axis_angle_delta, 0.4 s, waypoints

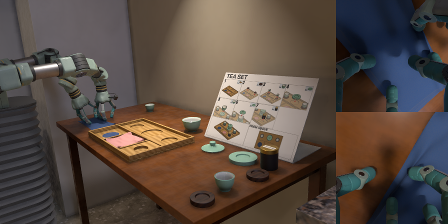R 589 41 24, 3 0 -100, -100 0 -3, 52, tips 0 -34 147, 30 17 147, -29 17 147. L 497 40 30, 37 0 -93, 93 0 37, 52, tips 0 34 146, 29 -17 147, -29 -17 147. Base. Camera -27 -1546 442, 53 81 -24, 82 -56 -7

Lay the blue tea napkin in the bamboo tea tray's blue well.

right position: -0.1 0.0 -1.1; rotation: 0.33 -0.73 -0.59 0.1; thumb: 0.0 0.0 0.0; index: 0.0 0.0 0.0; middle: 0.0 0.0 0.0
left position: 0.1 -0.1 -1.0; rotation: -0.40 -0.91 0.09 0.1; gripper: 5.2; thumb: 0.0 0.0 0.0; index: 0.0 0.0 0.0; middle: 0.0 0.0 0.0
base: 0.0 0.0 0.0
